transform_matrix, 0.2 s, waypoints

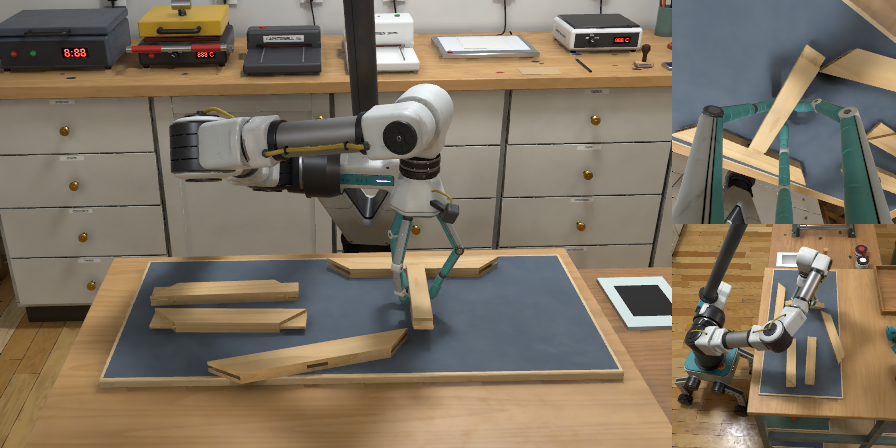R 563 117 48, 0 -1 -100, 12 -99 1, 36, tips 0 -27 199, 20 12 199, -20 12 198. Camera 1639 150 692, -89 -13 -44, -14 99 -1
matrix: 0.993 0.115 -0.002 0.563 0.115 -0.993 -0.010 0.117 -0.003 0.009 -1.000 0.048; gripper: 0.036; thumb: 0.000 -0.027 0.199; index: 0.020 0.012 0.199; middle: -0.020 0.012 0.198

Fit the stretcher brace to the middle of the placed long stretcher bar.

matrix: 0.992 0.124 -0.006 0.563 0.124 -0.992 -0.001 0.118 -0.006 0.000 -1.000 0.029; gripper: 0.021; thumb: 0.000 -0.019 0.198; index: 0.019 0.006 0.198; middle: -0.019 0.006 0.198
